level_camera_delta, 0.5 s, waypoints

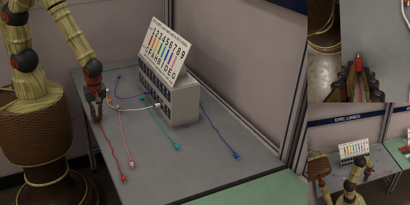R -290 860 1286, -8 98 16, 93 1 37, 13. Base. Camera 1737, -1 52 85, 100 3 0

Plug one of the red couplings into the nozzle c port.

R516431563500524500487 B500500500
